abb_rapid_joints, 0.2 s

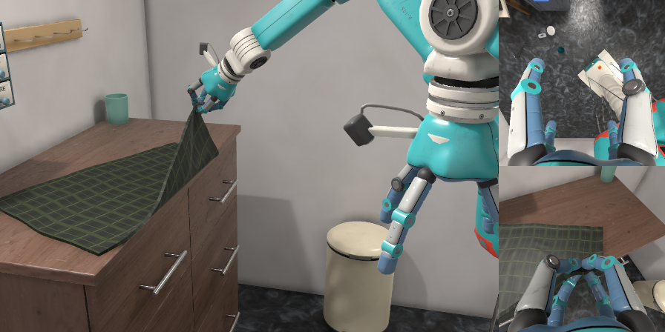R joints -1 136 -53 92 84 -19 -139, 285 -843 953, 25 -69 -68, -83 21 -52, 3, tips 0 -9 119, 8 0 118, 0 8 118, -7 0 118. L joints 110 24 -67 82 -74 99 -7, 418 -26 1006, 0 0 -100, 0 -100 0, 126, tips 0 73 123, 73 0 123, 0 -73 123, -73 0 123. Torso joints 335. Camera 807 260 1249, -48 -80 -35, -86 51 0
T_ROB_R: MoveAbsJ [-0.6,136.2,-53.1,91.8,84.1,-18.8,-139.5], vmax, fine, tool0;
T_ROB_R: g_MoveTo 3.2;
T_ROB_R: Set_thumb [0.0,-9.0,118.7];
T_ROB_R: Set_index [8.0,0.0,118.4];
T_ROB_R: Set_middle [0.0,7.6,118.4];
T_ROB_R: Set_ring [-7.3,0.0,117.8];
T_ROB_L: MoveAbsJ [109.7,24.2,-67.2,81.8,-74.4,98.9,-7.0], vmax, fine, tool0;
T_ROB_L: g_MoveTo 126.1;
T_ROB_L: Set_thumb [0.0,72.7,123.1];
T_ROB_L: Set_index [72.8,0.0,123.1];
T_ROB_L: Set_middle [0.0,-72.8,123.1];
T_ROB_L: Set_ring [-72.8,0.0,123.1];
Set_torso [334.9];

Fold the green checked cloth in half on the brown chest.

T_ROB_R: MoveAbsJ [-3.0,125.8,-42.8,79.4,87.2,-26.6,-149.6], vmax, fine, tool0;
T_ROB_R: g_MoveTo 0.0;
T_ROB_R: Set_thumb [0.0,10.5,103.9];
T_ROB_R: Set_index [-19.8,0.0,94.2];
T_ROB_R: Set_middle [0.0,-20.0,94.9];
T_ROB_R: Set_ring [19.2,0.0,95.2];
T_ROB_L: MoveAbsJ [109.8,24.2,-67.2,81.7,-74.3,99.0,-7.0], vmax, fine, tool0;
Set_torso [334.0];
